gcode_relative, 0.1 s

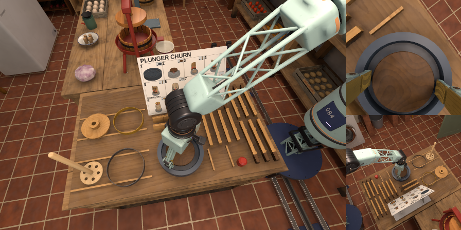R 954 66 886, 0 0 -100, 71 71 0, 139. Camera 1009 291 1593, -6 -50 -86, -99 16 -2

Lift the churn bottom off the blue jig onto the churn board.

G91 G1 X0.0 Y0.0 Z-1.8
